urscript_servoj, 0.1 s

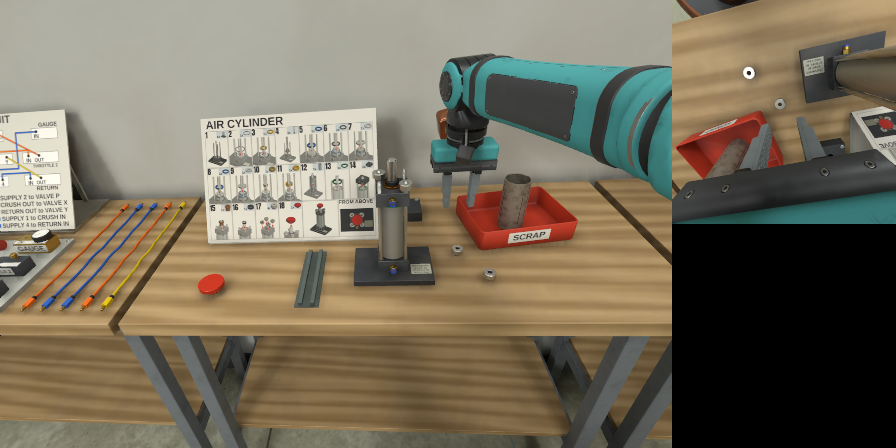R joints 0 -7 104 0 83 13, 589 0 137, 0 1 -100, 22 97 1, 36. Base. Camera -18 317 539, 83 -10 -56, -17 -98 -9
servoj([0.0021, -0.1146, 1.8095, 0.0064, 1.4474, 0.2216])
rq_move(172)
set_base([0.000, 0.000, 0.0000])

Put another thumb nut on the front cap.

servoj([0.0158, -0.1031, 1.8973, -0.0018, 1.3458, 0.2353])
set_base([0.000, 0.000, -0.0002])
